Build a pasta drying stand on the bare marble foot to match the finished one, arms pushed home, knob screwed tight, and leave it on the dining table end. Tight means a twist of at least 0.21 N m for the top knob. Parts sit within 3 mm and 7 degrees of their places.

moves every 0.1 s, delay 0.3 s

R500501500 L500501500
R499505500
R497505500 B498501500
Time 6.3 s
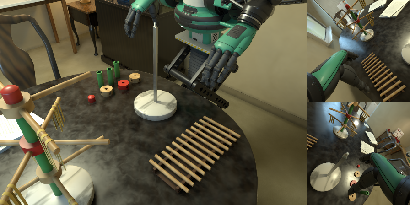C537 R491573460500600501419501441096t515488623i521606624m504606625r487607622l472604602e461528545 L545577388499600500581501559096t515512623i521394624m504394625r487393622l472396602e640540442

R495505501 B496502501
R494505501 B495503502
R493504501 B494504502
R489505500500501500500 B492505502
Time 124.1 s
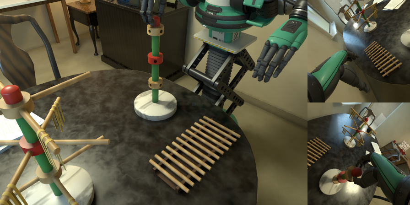C537 R502559445500600500439500420032t513523624i524572625m506569624r490541558l478541552e489524546 L581576391499600500578501563096t515512623i521394624m504394625r487393622l472396602e672540449

R500504500499445499500i500501500l500500503
R500506499500449499500t501500500r500501503
R500505499500453499500t501505500i500493499m500495500r500501503l501499503e516508468
R501505499500458499500i500495500e521501468
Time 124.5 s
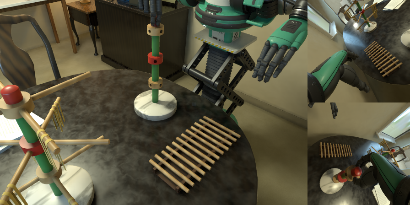C537 R502558445500600500517500401034t514522624i524571626m506571625r490539561l479540556e482536548 L580576391499600499578501563096t515512623i521394624m504394625r487393622l472396602e673540449

R501504500499469499500i499495500m500495500l500499502e519498474
R500506501500485500500t500499500i499502500m500495500e511500486
Rm500495500 Le501499500
Rt501509498i499494498m500497498l500500499
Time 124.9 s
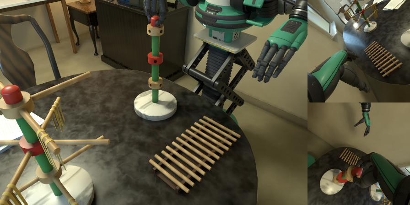C537 R502558445501600499576499435028t515525624i524568625m506568625r490540565l479539559e488541536 L580576391499600499578501563096t515512623i521394624m504394625r487393622l472396602e672540449

Rt501517496i499489498m500493496r500500497l501500497
Rt502520494i499488497m500491495
Rt501516496i499491498m500491497r500500497l501501497
Ri499491498r500500497l501500497
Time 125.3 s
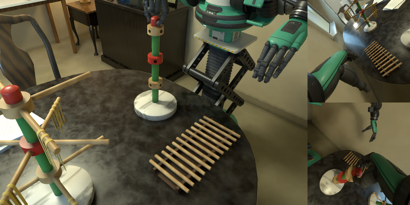C537 R502559445501600499584499445027t515525624i523568625m506566626r490540566l479539560e490541532 L581576391499600500578501563096t515512623i521394624m504394625r487393622l472396602e672540449

Rl500500498
R500502501r500500497l500500498
hold
R500502501r499501497l500501498
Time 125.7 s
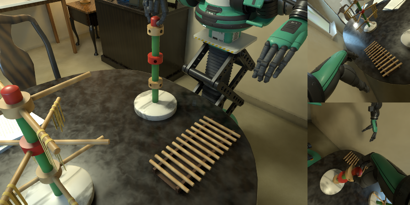C537 R502559445501600499584499445024t515527624i524567625m506566625r491540562l479539556e490541532 L580576391499600500578501563096t515512623i521394624m504394625r487393622l472396602e673540449

Rt501518495i498489497m500490496l500501498
Rt501521493i498488496m500489495
R500502501500502500500t502523493i498487496m500488495r500501499l500501499
R500502501500515500500t502523492r500501499l500501499
